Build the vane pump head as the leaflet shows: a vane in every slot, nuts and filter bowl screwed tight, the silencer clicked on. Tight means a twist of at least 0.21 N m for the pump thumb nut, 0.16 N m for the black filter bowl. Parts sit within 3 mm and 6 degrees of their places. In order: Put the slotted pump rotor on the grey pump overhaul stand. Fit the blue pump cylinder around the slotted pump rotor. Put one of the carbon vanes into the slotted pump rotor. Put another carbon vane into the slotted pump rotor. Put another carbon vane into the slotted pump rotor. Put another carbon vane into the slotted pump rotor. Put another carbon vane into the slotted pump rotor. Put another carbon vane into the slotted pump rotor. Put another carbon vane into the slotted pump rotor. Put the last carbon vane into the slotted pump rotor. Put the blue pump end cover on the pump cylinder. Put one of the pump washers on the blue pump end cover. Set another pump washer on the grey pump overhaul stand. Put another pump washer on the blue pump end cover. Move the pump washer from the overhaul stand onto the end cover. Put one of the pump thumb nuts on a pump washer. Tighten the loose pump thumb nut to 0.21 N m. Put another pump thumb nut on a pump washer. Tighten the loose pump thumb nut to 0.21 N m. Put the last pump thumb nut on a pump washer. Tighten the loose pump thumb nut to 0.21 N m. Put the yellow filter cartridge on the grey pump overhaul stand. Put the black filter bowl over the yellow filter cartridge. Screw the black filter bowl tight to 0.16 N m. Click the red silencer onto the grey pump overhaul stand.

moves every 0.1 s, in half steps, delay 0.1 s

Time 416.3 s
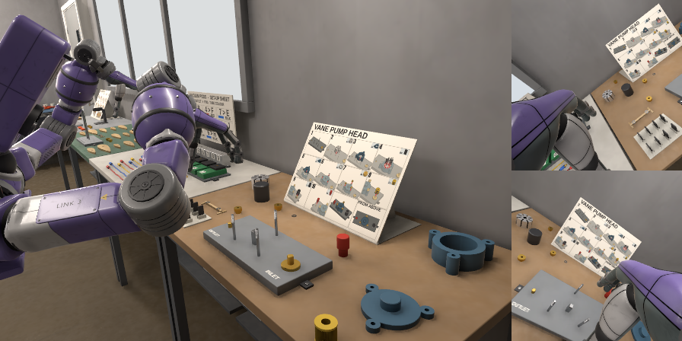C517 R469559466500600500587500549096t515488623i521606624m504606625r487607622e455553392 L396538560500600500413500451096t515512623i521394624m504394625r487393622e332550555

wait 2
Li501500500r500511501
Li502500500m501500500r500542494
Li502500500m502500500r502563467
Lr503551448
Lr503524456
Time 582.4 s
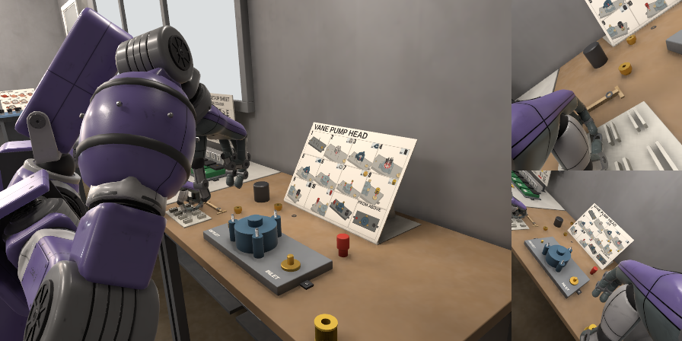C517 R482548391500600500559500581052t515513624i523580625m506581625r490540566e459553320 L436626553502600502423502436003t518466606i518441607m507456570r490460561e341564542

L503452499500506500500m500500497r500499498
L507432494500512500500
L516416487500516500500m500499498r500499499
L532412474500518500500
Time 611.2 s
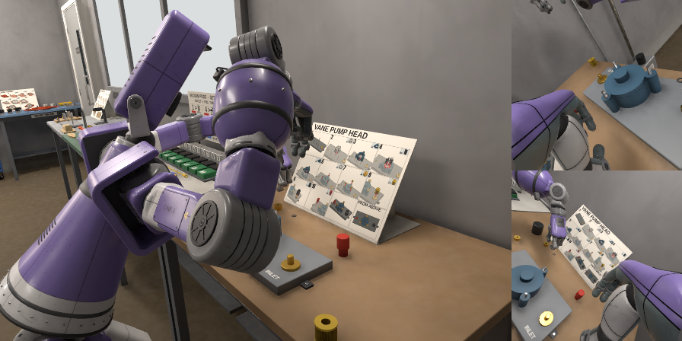C517 R512547429500600500559499580052t515513624i523580625m506581625r490540566e488553359 L512601523500600497471503596013t518473606i517433607m506456574r490459566e439558574

L554564558503480499500
L542582540503480499500
L529586524503480499500e501534496
L516582513501484498500e501530498
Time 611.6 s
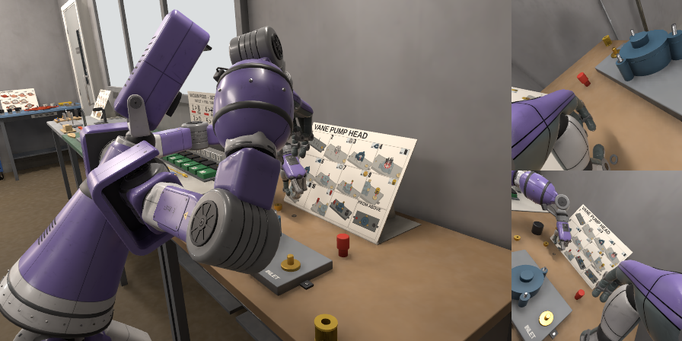C517 R512548430500600500559500580052t515513624i523580625m506581625r490540566e488553359 L521617533500600498457502590013t518473606i517433607m506456574r490459566e442566572

L507564505501490498500
L500546500501494498500
L499520497
hold
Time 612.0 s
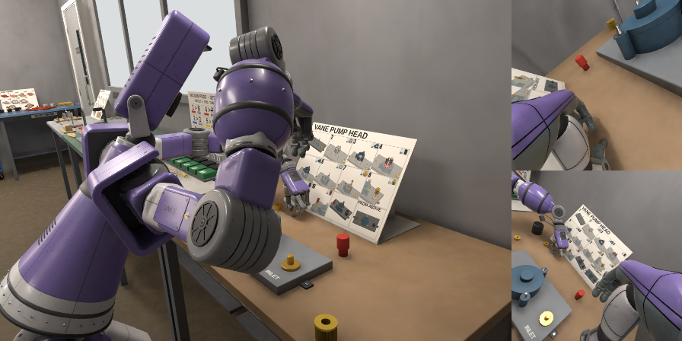C517 R512548430500600500559500580052t515513624i523580625m506581625r490540566e489553359 L522626533501600498452503588013t518473606i517433607m506456574r490459566e442570572

hold
hold
L500502500t500499500i500501500
L497506501499498502500t500494498i501505498m500500499r500500499
L496510500t500498500i500501500m500500501r500501500
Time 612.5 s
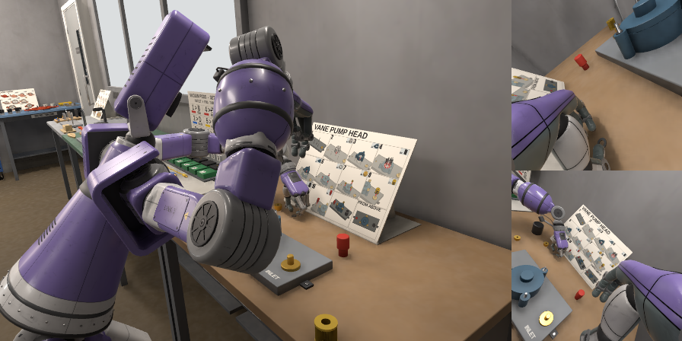C517 R512548430500600500559500580052t515513624i523580625m506581625r490540566e489553359 L522627533501600498452503588011t518472606i518435607m506457574r490459566e441570572

L496510500t500494498i500505498m500500498r500500499
L496510500t500501501i500500501m500500501r500500501
L497508501t500499500i500502500m500500499r500499500
L497506501t500502501i500499501m500500501r500500501
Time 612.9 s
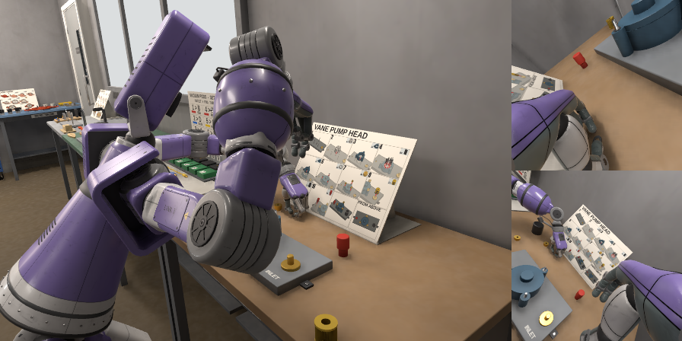C517 R512548430500600500559500580052t515513624i523580625m506581625r490540566e489553359 L521629533501600498452502587007t518469606i518437607m506457574r490459566e441571572

L499504502
L499504502i500499501
L500504500
L500506500t500502501
L500500500
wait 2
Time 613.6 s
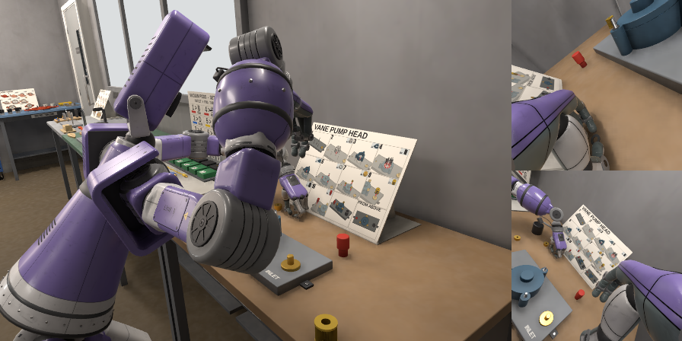C517 R512548429500600500559500580052t515513624i523580625m506581625r490540566e489553359 L521629534501600498452502587009t518470606i518436608m506457574r490460566e441571572

Lt499501501i499499500
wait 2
L500502500t500496500i501505500
L500504500t500495500
hold
Li500505500
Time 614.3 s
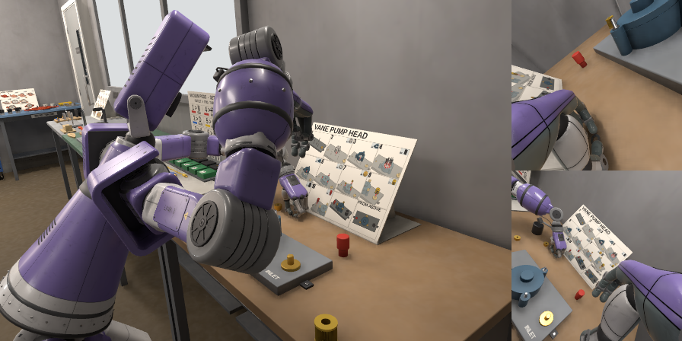C517 R512548430500600500559500580052t515513624i523580625m506581625r490540566e489553359 L521629534501600498452502587003t517466606i518440608m506457574r490460566e441571572

Lt500501500i499500500
Lt500501499i500502499m500500499r500500499
Lt501499498i501503498m500500497r500500497
L499498502
L497490501t500497499i500503499m500500497r500500497
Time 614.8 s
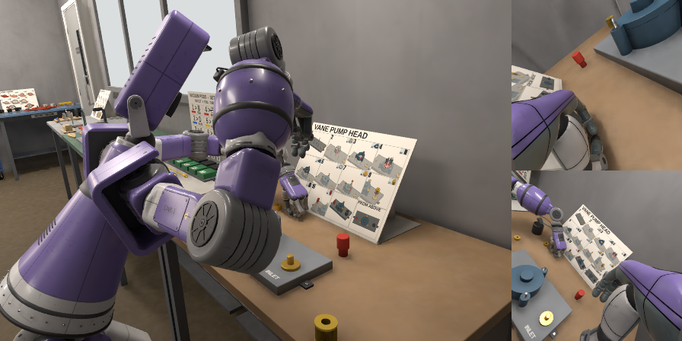C517 R512548429500600500559500580052t515513624i523580625m506581625r490540566e489553359 L521629534501600498452502587003t518467606i519441607m506457572r490460564e441571572

L498482499i500504499m500500497r500500497
L501478498m500500497
L501470498m500500497r500500497
L498456499
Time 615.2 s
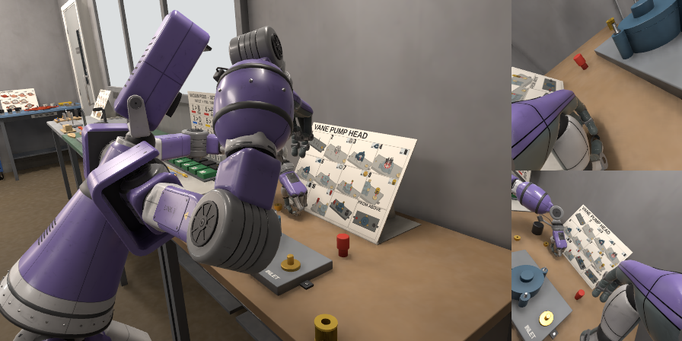C517 R512548430500600500559500580052t515513624i523580625m506581625r490540566e489553359 L521626534501600498452502587003t518467606i518441608m506457568r490460561e440569573

L496440494m500499498r500499498
L493424484e493456506
L486418469
L480418451
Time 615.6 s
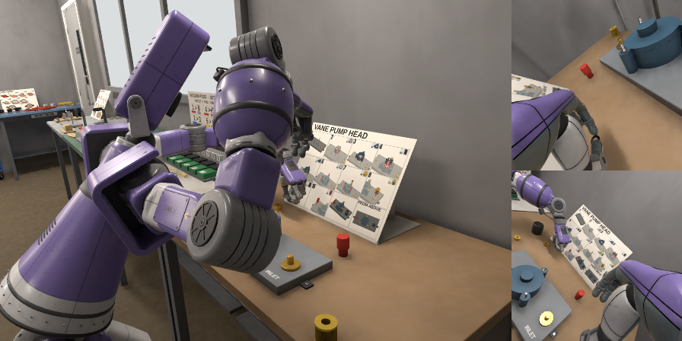C517 R512547430500600500559500580052t515513624i523580625m506581625r490540566e488553359 L520612531501600498452503587003t518467606i518441608m506456566r490459559e439561574

L475428432
L468446417
L465464404e510466491
L463484404e510470491
